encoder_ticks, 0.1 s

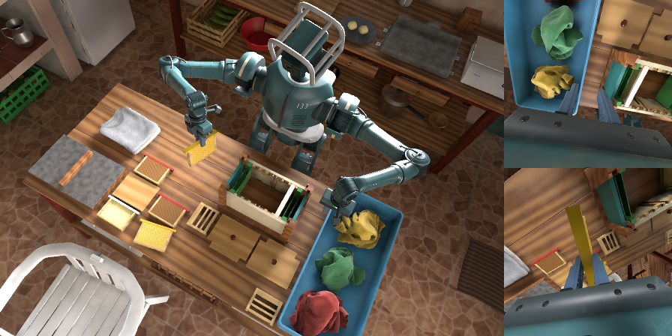R joints 90 65 -66 123 -81 99 -103, 386 -239 312, 16 12 -98, 28 95 16, 17. L joints 123 69 -109 110 -75 98 39, 402 334 303, 0 0 -100, -1 -100 0, 36. Torso joints 426. Base. Camera 1020 252 1548, -45 -18 -88, -47 88 6
3076,2783,1292,3449,1128,3174,872,17,3444,2829,812,3296,1195,3160,2497,36,426,0,0,2048

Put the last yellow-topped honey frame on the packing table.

3066,2829,1301,3450,1124,3162,843,0,3445,2828,813,3299,1195,3161,2500,36,426,0,0,2048
